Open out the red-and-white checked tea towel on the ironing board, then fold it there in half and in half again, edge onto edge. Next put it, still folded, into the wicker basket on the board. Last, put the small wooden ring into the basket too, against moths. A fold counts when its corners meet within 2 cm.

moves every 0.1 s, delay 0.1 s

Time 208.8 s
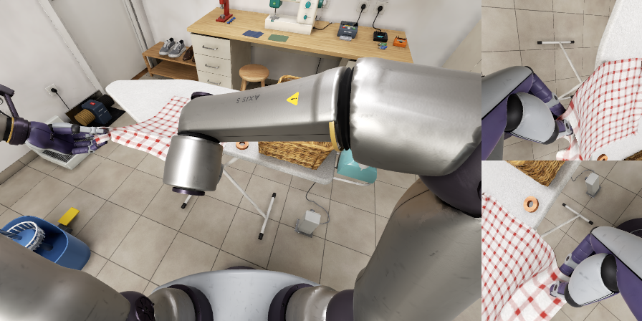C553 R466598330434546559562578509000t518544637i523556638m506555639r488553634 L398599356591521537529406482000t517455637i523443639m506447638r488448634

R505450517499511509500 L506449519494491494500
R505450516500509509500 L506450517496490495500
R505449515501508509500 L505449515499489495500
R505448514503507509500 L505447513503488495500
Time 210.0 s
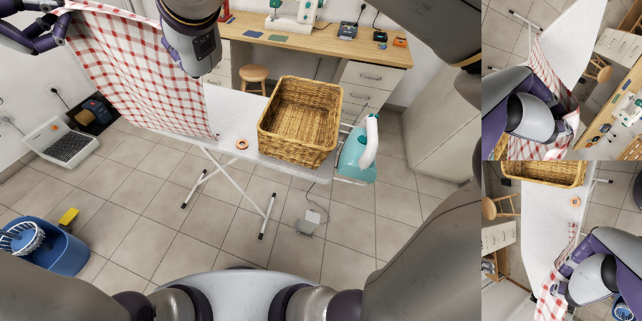C553 R472529348442509581528595509000t517545637i523556638m506555639r488553634 L406530374564488576509403478000t517455637i523443639m506447638r488448634

R505451510506506511500 L503452511508491487500
R504472508504506509500 L501472509504494490500
R503497504502505507500 L499497506499498494500
R501524500499504503500 L496525503493502500500
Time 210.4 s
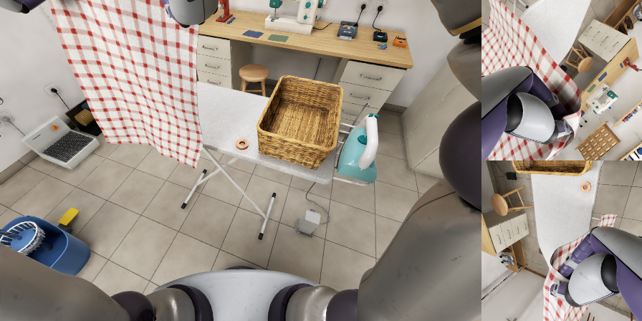C553 R473517352448498585516598512000t517545637i523556638m506555639r488553634 L407517378556476580497404473000t516455637i523443639m505447639r488448634

R501543498496502500500 L495543501490505504500
R504546506495503499500 L498545509491504504500
R509536517496505500500 L505536520494501502500
R512523528498506500500 L509524530498497500500
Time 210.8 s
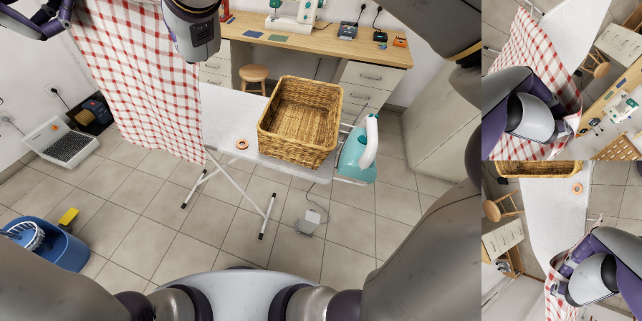C553 R474534355452503588516598506000t517545637i523556638m505554639r488553634 L409533381561488578500401485000t517455637i523443639m506447638r488448634

R515512534500507499500 L511513536501494498500
R516506536501508500500 L513508538503493498500
R516506537501508500500 L513507539503492498500
R517506538501508500500 L513506539504492497500
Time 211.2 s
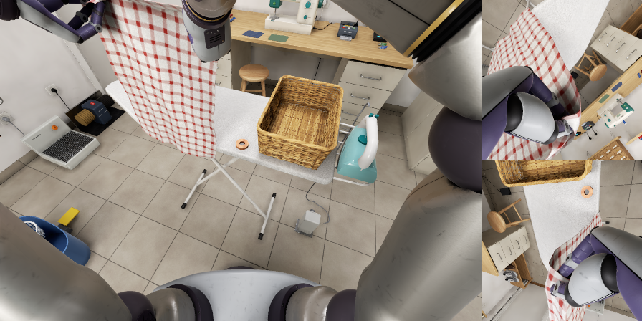C553 R480537371461503592517598504000t517545637i523556638m506554639r488553634 L415537397554484583499402482000t516455637i523443639m506447638r488448634

R517506538501508500500 L512506539505492497500
R516505537502508500500 L512506539505492497500
R516505537502508500500 L512507539506492497500
R517505537503508501500 L512507539506492497500
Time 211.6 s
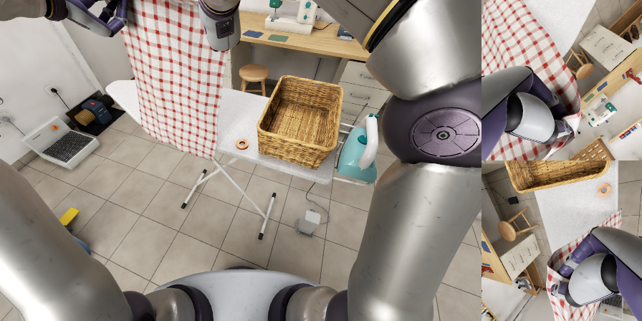C553 R487539387471501596517598504000t516545637i523555638m506554639r488553634 L422539413545476586496403475000t516454637i523443639m505447639r488448634

R517506537503507501500 L512506538507492497500
R515505532503506501500 L510505534506493497500
R512504526503506500500 L506505528505494498500
R509503515 L501504516504495499500
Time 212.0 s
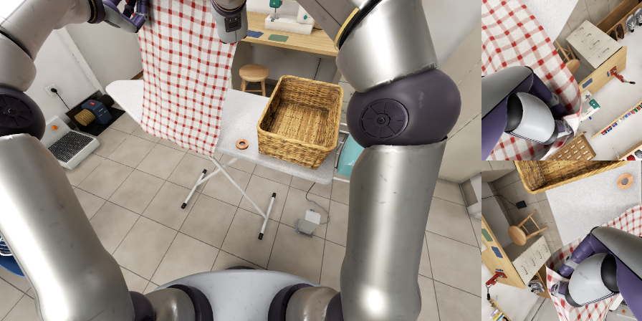C553 R492540401479497598516599507000t516545637i523555638m505554639r488553634 L427541427537468587495406467000t516454637i523443639m506447639r488448634

R505502505 L498502506502497499500
L496500501
R503501500500501500500
hold
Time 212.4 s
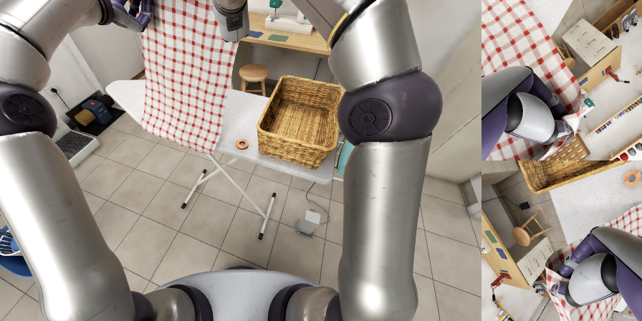C553 R493541402479496598516598507000t516545637i523555638m506554639r488553634 L428541428536466587495406465000t516454637i523443639m506447639r488448634

hold
R498501489499499499500 L490502490498500501500
R494502478499497499500 L486505478496502502500
R489502465499495499500 L482506466494504503500
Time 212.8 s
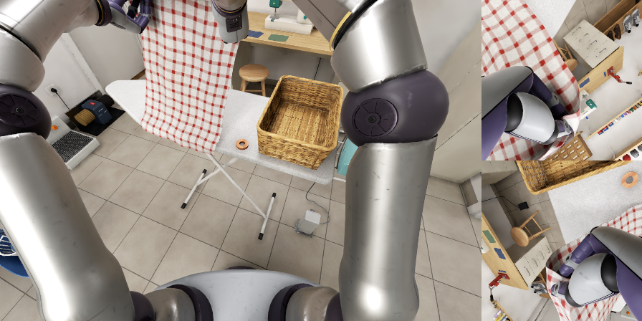C553 R491541398477497597516598507000t516545637i523555638m506554639r488553634 L426541424538469587496405468000t516454637i523443639m505447639r488448634

R486504459498494499500 L481510459492506504500
R483505453497492499500 L479511453492507505500
R483509454497492499500 L479514453491508506500
R484514457497491498500 L481517457492509507500
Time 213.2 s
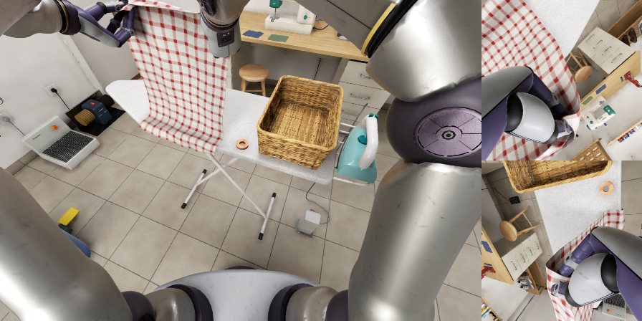C553 R484543380467500594517598505000t516545637i523555638m506554639r488553634 L419546405549482585499402479000t516455637i523443639m506447638r488448634

R485520460496491496500 L481521461493511508500
R487523463495491496500 L483523465493512508500
R487523465495491496500 L483523467494512507500
R490519472497492497500 L487519473496511506500
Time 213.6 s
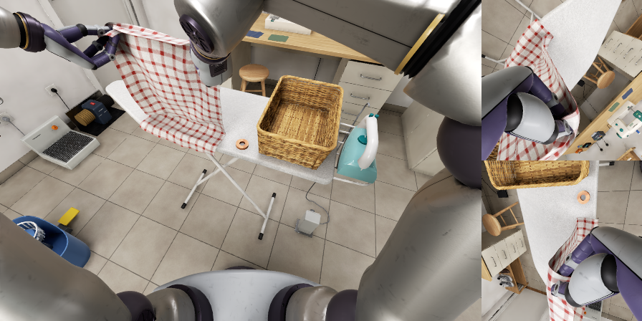C553 R477552363455508589521598502000t516545637i523555638m505554639r488553634 L412555389563495577507401488000t516455637i523443639m505447638r488448634

R492515479498494498500 L490515480497509504500
R495509488498496499500 L495509488498505502500
hold
hold
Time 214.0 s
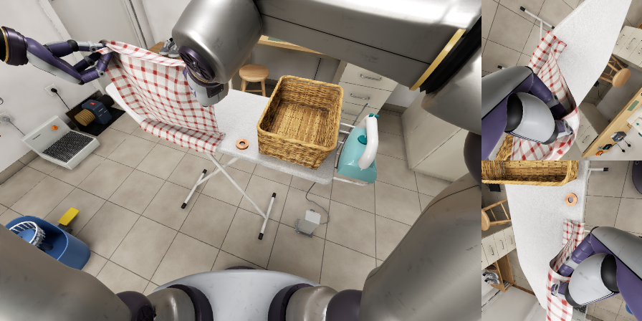C553 R475556357450510586523597501000t516545637i523556638m506554639r488553634 L410559383569499572510401490000t516455637i523443639m505447638r488448634

hold
hold
hold
hold
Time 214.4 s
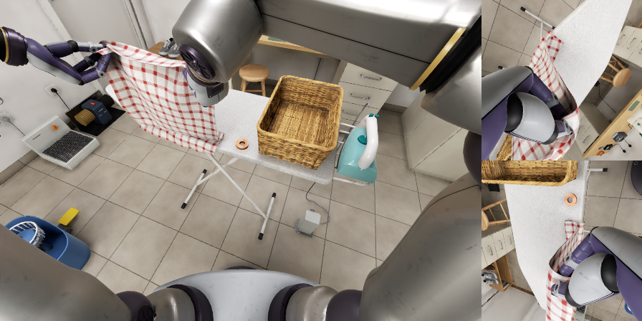C553 R475556357450511586523597501000t516545637i523556638m506554639r488553634 L410559383569500572510401490000t516455637i523443639m505447638r488448634

hold
hold
hold
hold
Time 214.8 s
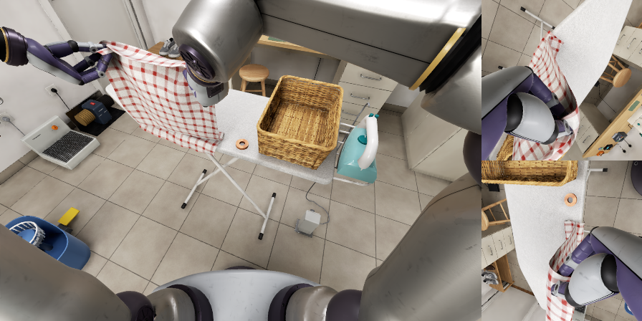C553 R475556357450511586523597501000t516545637i523556638m506554639r488553634 L410559383569500572510401490000t516455637i523443639m505447638r488448634

hold
hold
hold
hold
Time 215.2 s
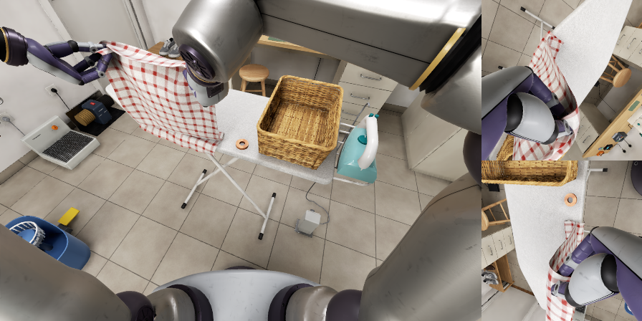C553 R475556357450511586523597501000t516545637i523556638m506554639r488553634 L410559383569500572510401490000t516455637i523443639m506447638r488448634

hold
hold
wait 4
R498489496501500499500 L498489496
R497477491501499499500 L496476491500501499500
